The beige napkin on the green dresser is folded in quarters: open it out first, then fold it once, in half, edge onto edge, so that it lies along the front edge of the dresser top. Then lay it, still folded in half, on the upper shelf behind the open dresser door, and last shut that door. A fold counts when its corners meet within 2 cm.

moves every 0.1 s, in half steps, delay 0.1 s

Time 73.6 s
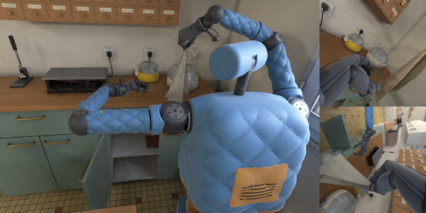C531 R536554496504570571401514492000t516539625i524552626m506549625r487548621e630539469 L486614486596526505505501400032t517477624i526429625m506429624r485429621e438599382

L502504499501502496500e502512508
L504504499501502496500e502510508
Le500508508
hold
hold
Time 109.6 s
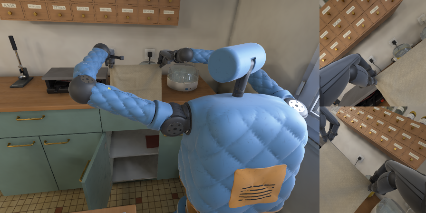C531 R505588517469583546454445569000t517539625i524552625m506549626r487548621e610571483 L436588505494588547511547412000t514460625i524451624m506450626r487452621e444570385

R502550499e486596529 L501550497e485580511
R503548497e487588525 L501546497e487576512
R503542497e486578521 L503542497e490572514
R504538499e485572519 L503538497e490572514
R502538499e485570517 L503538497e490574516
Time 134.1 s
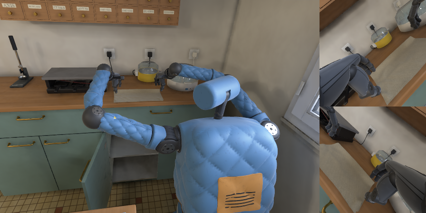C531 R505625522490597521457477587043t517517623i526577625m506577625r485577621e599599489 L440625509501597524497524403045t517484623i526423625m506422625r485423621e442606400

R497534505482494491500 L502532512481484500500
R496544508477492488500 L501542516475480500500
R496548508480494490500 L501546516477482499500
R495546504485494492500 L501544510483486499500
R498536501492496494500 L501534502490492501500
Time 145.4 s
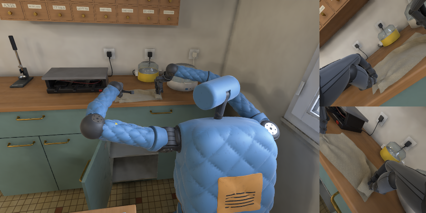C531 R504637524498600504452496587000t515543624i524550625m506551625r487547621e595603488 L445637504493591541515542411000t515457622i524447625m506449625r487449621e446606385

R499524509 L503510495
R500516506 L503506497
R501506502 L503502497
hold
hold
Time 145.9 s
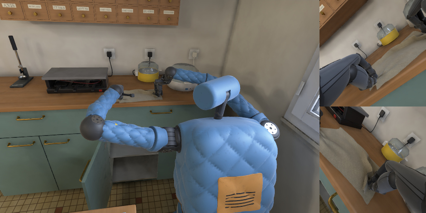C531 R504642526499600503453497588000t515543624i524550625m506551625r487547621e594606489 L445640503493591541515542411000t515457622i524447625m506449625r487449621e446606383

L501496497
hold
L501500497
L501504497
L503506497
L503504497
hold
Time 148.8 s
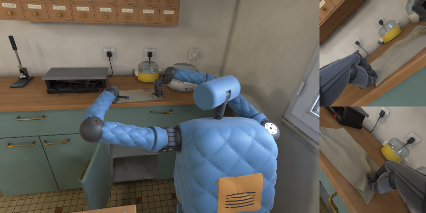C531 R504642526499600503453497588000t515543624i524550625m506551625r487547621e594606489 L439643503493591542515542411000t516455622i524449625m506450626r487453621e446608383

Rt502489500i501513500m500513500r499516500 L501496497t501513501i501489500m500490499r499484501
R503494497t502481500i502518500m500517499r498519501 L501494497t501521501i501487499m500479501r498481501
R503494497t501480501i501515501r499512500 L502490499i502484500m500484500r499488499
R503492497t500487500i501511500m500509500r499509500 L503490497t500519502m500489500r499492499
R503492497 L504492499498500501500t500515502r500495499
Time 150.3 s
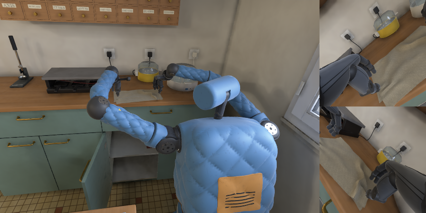C531 R503633527493599512451486586029t517524624i526570625m506570624r485570621e596602489 L440634513497599513517513402030t517477624i526430625m506430625r485430621e446598405

hold
R504502505508502504500 L501498497507500502500
R505508515513504507500 L501504497514500504500
R505512528518504511500 L501508497522500504500
R504516534523504512500e515520522 L503512497526500504500
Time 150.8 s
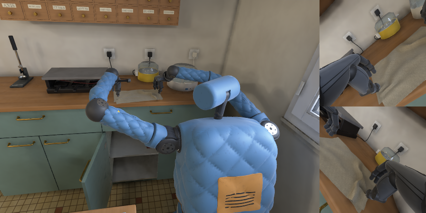C531 R503634530490598518453479586029t517524624i526570625m506570624r485570621e597602490 L439635513496598520517520404030t517477624i526430625m506430625r485430621e445600403

R504520526520504510500e511524522 L503516497522500504500
R505522515513502508500e507526521 L504518499513500502500
R504518507e503526518 L504516499507500502500
R503512501e497526511 L503510497e499500503
R501504497 L503504495
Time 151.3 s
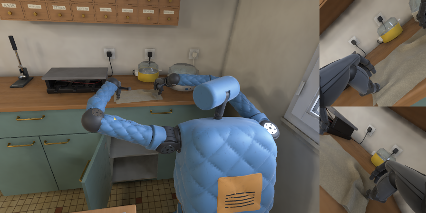C531 R503640536484594531456465583029t517524624i526570625m506570624r485570621e601607495 L440640514494594534516535408030t517477624i526430625m506430625r485430621e443608397

hold
L501500497
hold
hold
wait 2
R504500499 L503500497
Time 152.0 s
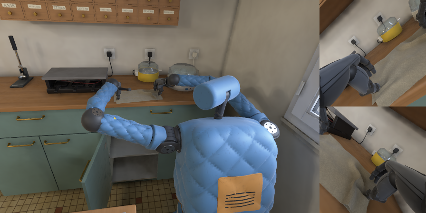C531 R503640536484594530456466583029t517524624i526570625m506570624r485570621e601608495 L440640514494594534516535408030t517477624i526430625m506430625r485430621e443607396

L503502497
R504500499 L501502497
R503502495t500499500 L501504497
R503502491 L503504495
R504502486 L504502492t499501500
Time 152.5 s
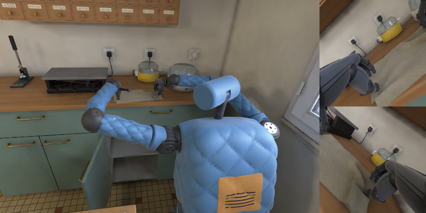C531 R503641535484594530456465583028t517525623i526570625m506570624r485570621e601608496 L440641513494594534516535408029t517475624i526430625m506430625r485430621e443607396

R504500480t500497501 L503502491
R507500475t500496501 L504502486
R507500470t500495501 L503502484t500504501
R507500470t499494501 L504502486t500505501
R506500471t499493501 L504502486t500506501
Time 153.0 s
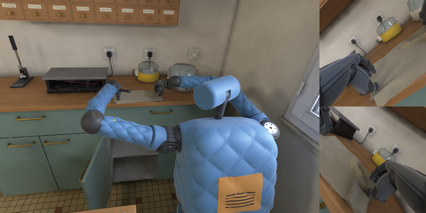C531 R504641530484594531456465583026t517527623i526570625m506570624r485570621e602607496 L440641511494594534516535408026t517473623i526430625m506430625r485430621e443608394

R505500469t499492501 L504502486t500507501
R505502469 L503502484t500508501
R506502471t500492501 L503504484
R506502473t500492501 L504504486t499509501
R505502477t500492501 L503504489
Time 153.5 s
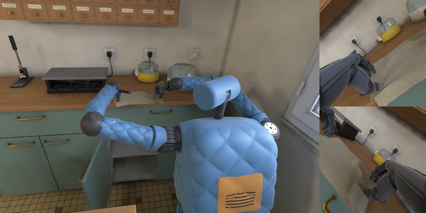C531 R505641523484594531456465583028t516525623i526570625m506570624r485570621e603606495 L441641508494594535516535408027t517474623i526430625m506430625r485430621e443608391

R503502482t500492501 L503504491t499509501
R502502487t500492501 Lt499509501
Lt499510502
Rt500492502
L501506496
Lt500510501
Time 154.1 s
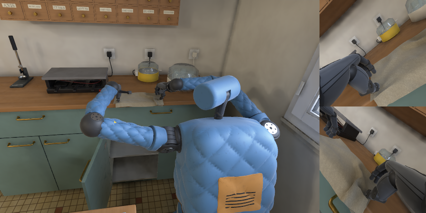C531 R506641520484594531456465583029t517524623i526570625m506570624r485570621e603605495 L441641507494594535516535408028t517475624i526430625m506430625r485430621e444608390

hold
L501502497t499516500i500495500m500495500r500496500
Rt501492500 L503496495502500499500t499518500r500495500
L504484486509502501500t499517500
L506472473516504503500
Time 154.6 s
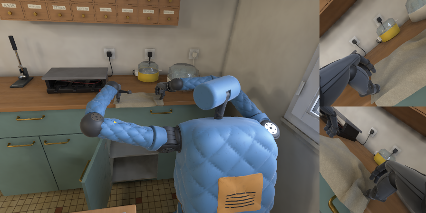C531 R506640520484594530456466583029t517524624i526570625m506570624r485570621e603605495 L441640506494593535516536408038t517482624i526427625m506427625r485427621e444608389

Rt501492501 L508464464520506502500t500505500
L508466464518506503500t501493500
L506478473513504502500t501490500
L504488486t501490500
hold
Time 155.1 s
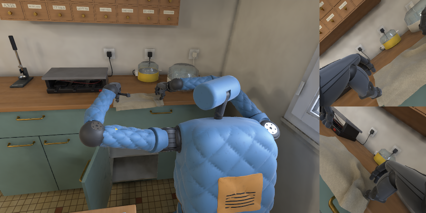C531 R506640520484594530456466583030t517523624i526570625m506570624r485570621e603605495 L442633499494587549511549414045t517487624i526425625m506425625r485425621e448609377

Rt500493500
hold
hold
Rt499494501 L502498499503502501500
L500500500505502503500e499498503
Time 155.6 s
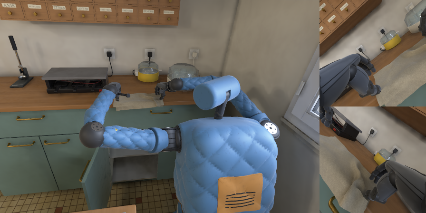C531 R506641520484594530456466583031t517522623i526570625m506570624r485570621e603605495 L442633499494587549511550414040t517482624i526425625m506425625r485425621e448609377

Rt499495501 L496500499509502501500e503494501
L494500500513502502500
L494502500518502503500e507490496
L494504495520504502500e511484495
Rt500495501 L497504490520506502500e512484492
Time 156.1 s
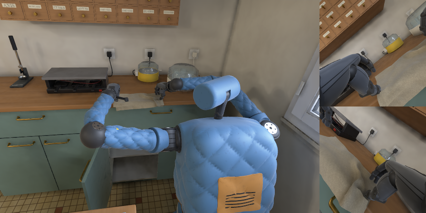C531 R506640520484594530456466583030t517523623i526570625m506570624r485570621e603605495 L440634500493580559508560420040t517482624i526425625m506425625r485425621e450608375

L499502484522508504500e512486492
L504502478524510503500e514486491
L504500474523510501500e514486491
L509500470521512500500e512486492
L513500469518514498500e511488495
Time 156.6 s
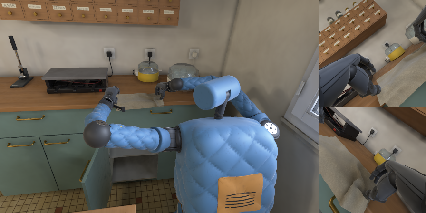C531 R506640520484594530456466583030t517523624i526570625m506570624r485570621e603605495 L441635495498566575501575434040t517482624i526425625m506425625r485425621e455603371

L515498466516512499500e511490495
Rt500495501 L515496468515510500500e511492495
L514494472512508498500e508494498
L510496480508508498500e503496501
L507498487504504499500e499498504
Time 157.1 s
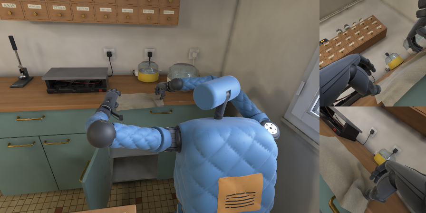C531 R506640520484594530456466583030t517523624i526570625m506570624r485570621e603605495 L444634487506554584496584446040t517482624i526425625m506425625r485425621e459600368

L503498495502502499500e495500506
Le494502506
hold
hold
L503506497506500500500
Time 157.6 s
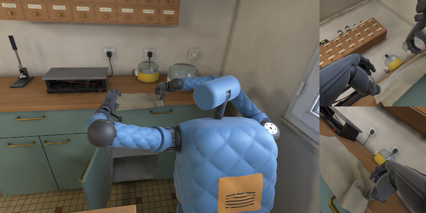C531 R506640520484594530456466583030t517523624i526570625m506570624r485570621e603605495 L445634487508553584495585447040t517482624i526425625m506425625r485425621e460599368

L503518495513498500500
Rt499495500 L500530494521498500500
L500536494525500499500
L501540497527500498500
L500538500527500498500
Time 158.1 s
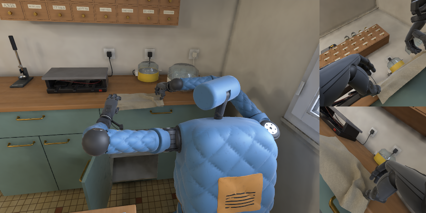C531 R506641520484594530456466583030t516523623i526570625m506570624r485570621e603605495 L445641486508538592497592462040t517482624i526425625m506425625r485425621e454608367

Rt500496501 L501530502523500499500
L501520502515500500500
L501510502506500500500
L502502499502500499500
hold
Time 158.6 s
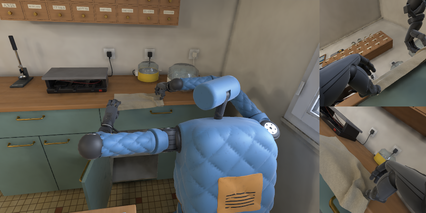C531 R506641520484594530456466583029t517524624i526570625m506570624r485570621e603605495 L444647487508524597498597476040t517482624i526425625m506425625r485425621e447618372

hold
L502500499503500501500t500502500i500497500m500497500r500498500
L503504501506500500500t500508500i501492500m500492500r499492500
L501510504512502498500t500511500i501488500m500488500r499488500
L501512504514502498500i501491500
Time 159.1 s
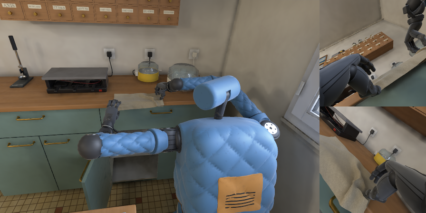C531 R506641520484594530456466583029t517524624i526570625m506570624r485570621e603605495 L444648487508521598498598479049t517486624i527420625m506420625r484420621e446619373

L500510508512500498500
L500506515508500500500
L497502524504500501500
L498498528
L498496528
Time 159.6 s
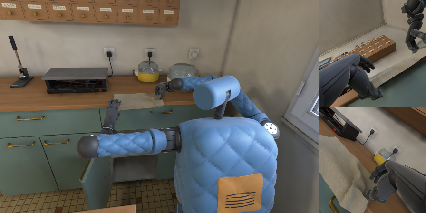C531 R506641520484594530456466583029t517524624i526570625m506570624r485570621e603605495 L444651491509512599499599488063t517493624i527414625m506413625r484413621e442626379

L498492521
L500488513
L501486504
L503484497
L501484491
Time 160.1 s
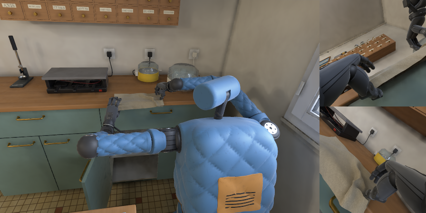C531 R506641520484594530456466583029t517524624i526570625m506570624r485570621e603605495 L443649496509513599499599488063t517493624i527414625m506413625r484413621e440628382

Rt501495500 L503486489
L504488486
L506486486
L504486486
L504486486
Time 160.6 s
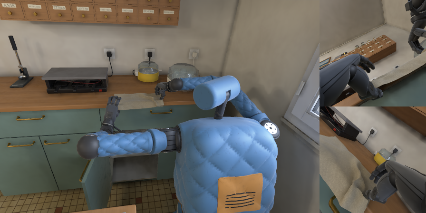C531 R506641520484594530456466583030t517523623i526570625m506570624r485570621e603605495 L444646493509513599499599488063t517493624i527414625m506413625r484413621e442625379

R501504497 L504484486
Rt500496501 L503486489
L504490492
hold
hold
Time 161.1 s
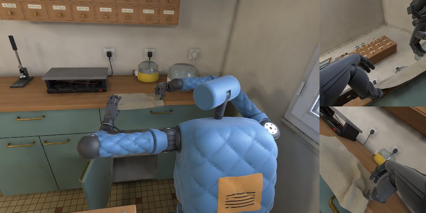C531 R506641520484594530456466583029t517524623i526570625m506570624r485570621e603605495 L444643490509513599499599488063t517493624i527414625m506413625r484413621e444623376

hold
Rt500495501
L501496497t500498500i500502500m500503500r500503500
Rt500495502 Lt500495500i500504500m500505500r500505500
hold
L502498499i500504500m500505500r500505500
Lt500497500i500505500m500506500r500505500
Lt500497500i500505500r500505500
Rt500495500 Lt500497500i500505500m500506500r500505500
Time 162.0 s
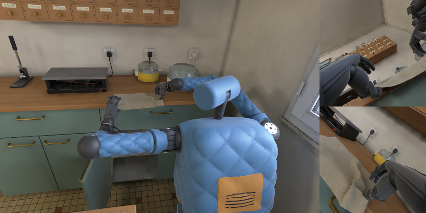C531 R506640520484594530456466583029t517524624i526570625m506570624r485570621e603605495 L444643490509512599499599488052t517488624i527419625m506420625r484419621e444623376

Lt500496500i500505500m500506500r500505500
Lt500496500i499505500m500506500r500505500
Lt500496500i499506500m500506500r500505500
Rt499495500 Lt500496500i499506500m500506500r500505500
Lt499495500i499506500m500506500r500505500
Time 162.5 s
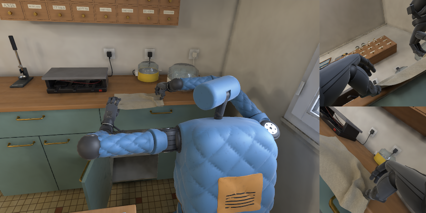C531 R506641520484594530456466583029t517524624i526570625m506570624r485570621e603605495 L444643490509513599499599488038t517483624i526427625m506429625r485427621e444623376

Lt499495500i499506500m500506500r500505500
Lt500495500i499506500m500506500r500505500
Rt500495501 Lt500494500i499506500m500506500r500505500
Lt500494500i499506500m500506500r500505500
Lt500494500i499506500m500506500r500505500
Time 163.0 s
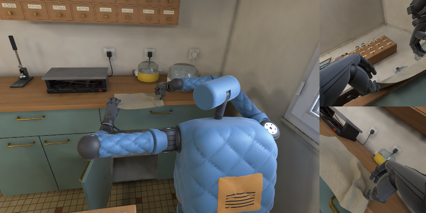C531 R506641520484594530456466583030t517524623i526570625m506570624r485570621e603605495 L444643490509513599499599488023t517476624i525436625m506438625r486434621e444623376

Lt500494499i499507499m500506499r500505500
Lt500494499i499507499m500506499r500505500
Lt500494500i499506500m500506500r500505500
Li500504500m500505500r500505500
Lt500496500i500505500m500505500r500505500
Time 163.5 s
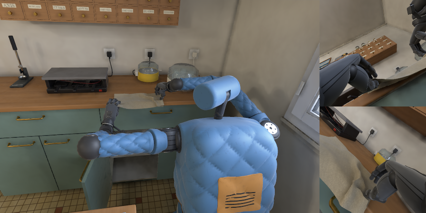C531 R506641520484594530456466583029t517524623i526570625m506570624r485570621e603605495 L444643490509513599499599488005t517467623i524446625m506447625r486442621e444623376

Lt500495500i499506499m500505500r500506500
Lt500494500r501506500
Lt500494500r501506500
Lt500496499i500502500m500502499
Lt501491497i500505498m500503498
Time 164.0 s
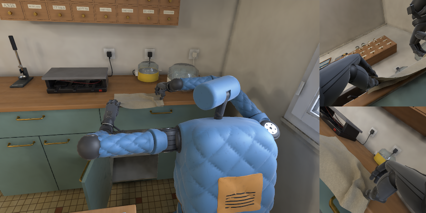C531 R506641520484594530456466583029t517524623i526570625m506570624r485570621e603605495 L444643490509513599499599488000t516464625i524449625m506451626r487450621e444623376

Lt502485495i499509497m500505497
Lt502482494i499510496m500505497
L501498497
L503500497
hold
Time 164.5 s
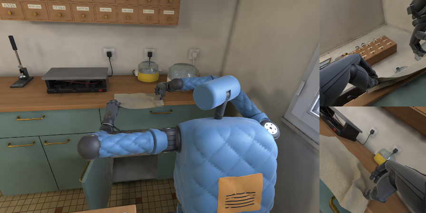C531 R506641520484594530456466583029t517524623i526570625m506570624r485570621e603605495 L444643490509512599499599488000t516464624i524450625m506453625r487452621e444623376

L501500497
L501500497
L503500497
L503500497
hold
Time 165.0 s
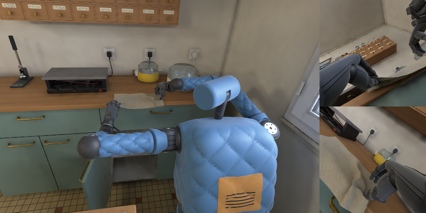C531 R506641520484594530456466583029t517524623i526570625m506570624r485570621e603605495 L444644490509513599499599488000t516464624i524450625m506453625r487452621e444623376

L501500497
L503500497
L501500496
L501500496
L501500497
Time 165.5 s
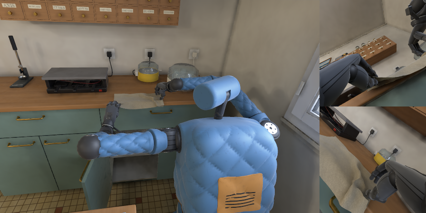C531 R506641520484594530456466583029t517524623i526570625m506570624r485570621e603605495 L444645489509512599499599488000t516463624i524450625m506453625r487452621e444623376

L503500497
hold
L503498497
L501500497
L501500497
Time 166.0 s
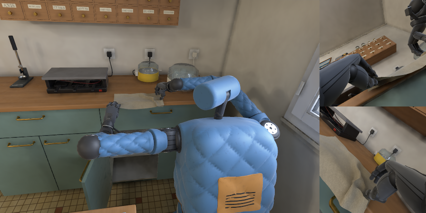C531 R506641520484594530456466583029t517524623i526570625m506570624r485570621e603605495 L444646489509513599499599488000t516463624i524450625m506453625r487452621e444623376

Rt500495501 L503500497
L503500497
hold
hold
hold
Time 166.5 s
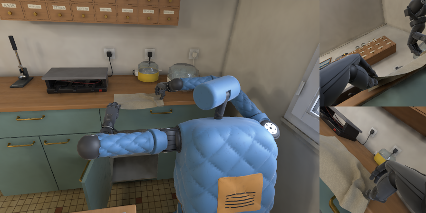C531 R506641520484594530456466583029t517524624i526570625m506570624r485570621e603605495 L444647488509512599499599488000t516463624i524450625m506453625r487452621e444623376

L501498497
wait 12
Rt501495501
hold
hold
hold
hold
hold
Rt500495500
hold
hold
hold
hold
hold
hold
Rt500496501
hold
hold
hold
hold
hold
hold
hold
hold
hold
hold
hold
Rt499496501
hold
hold
Rt500496501
hold
hold
hold
hold
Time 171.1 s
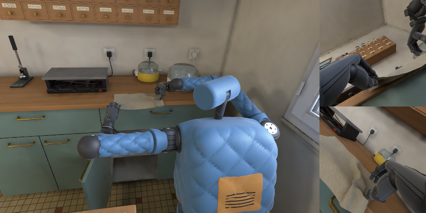C531 R506641520484594530456466583029t517524624i526570625m506570624r485570621e603605495 L444647488509513599499599488000t516463624i524450625m506453624r487452621e444623376

hold
Rt500495501
hold
hold
hold
hold
hold
hold
Rt500495500
hold
hold
hold
Rt500495501
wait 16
Rt501495501
hold
hold
hold
hold
hold
hold
Rt500495500
hold
hold
hold
hold
Rt500496501
hold
hold
hold
hold
hold
hold
Rt500496501
hold
hold
hold
hold
hold
hold
hold
hold
Rt499496501
hold
hold
hold
hold
hold
Rt500495501
hold
hold
hold
hold
hold
hold
hold
hold
Rt500495500
hold
hold
hold
Rt500495501
hold
hold
L503486501498500501500
L503472503494502500500
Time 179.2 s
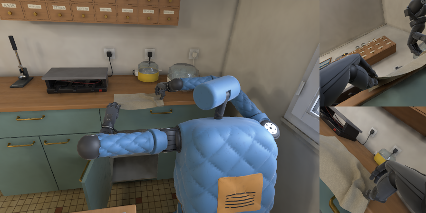C531 R506641520484594530456466583029t517524623i526570625m506570624r485570621e603605495 L444646488509513599499599487000t516463624i524450625m506453625r487452621e444623376

L502452508488504502500
L502440514484506501500
L503432529480506502500
L501430544474508504500
L500430554472510505500
